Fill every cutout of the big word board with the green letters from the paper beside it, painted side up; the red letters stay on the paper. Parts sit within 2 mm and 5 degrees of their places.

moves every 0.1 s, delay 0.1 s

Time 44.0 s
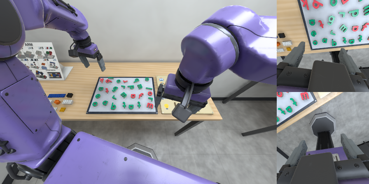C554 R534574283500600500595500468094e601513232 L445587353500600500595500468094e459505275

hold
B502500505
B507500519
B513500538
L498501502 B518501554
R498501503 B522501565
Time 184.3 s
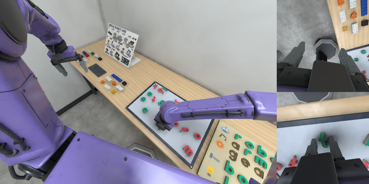C554 R539648288500600500423500564034e607548268 L422587344500600500596500527094e461505275

R499506500
R500503500500500500488
R500501500
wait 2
R500499500
R500492500
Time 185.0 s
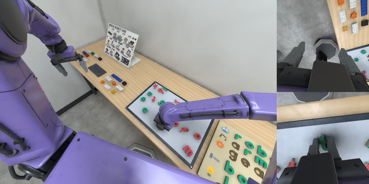C554 R539650288500600500423500564025e607549268 L422587344500600500596500527094e461505275

R501485499500501500500
R507481499500505500500e509490488
R515481499500511500500e516490482
R531483498500519500500
R546485497500527500500
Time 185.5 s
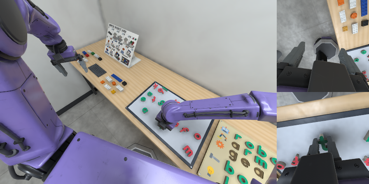C554 R543644288500600500429500570025e611546263 L422587344500600500596500527094e461505275

R561488495500535500500
R572491493500540500500e545499435
R578495491499544500500e545507428
R580498489499545500500e541515424
R581499487499546500500e535521420
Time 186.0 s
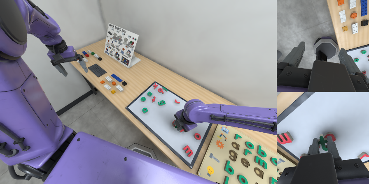C554 R569640285499600500472499596025e627545239 L422587344500600500596500527094e461505275

R581500485499546499500e529529419
R581500483500546499500
R580501481499546499500
R574501481499543499500
R568502482499540500500e496601432
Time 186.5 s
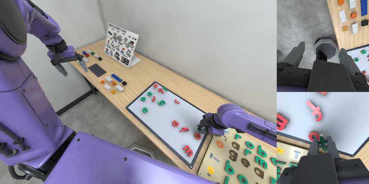C554 R600640279499600501531499595025e636562206 L422587344500600500596500527094e461505275

R565502481499539500500e485602442
R569502478499541499500e477586452
R576502473498544499500e475559460
R579502469498546498500e477539468
R580502467498547499500e481525474
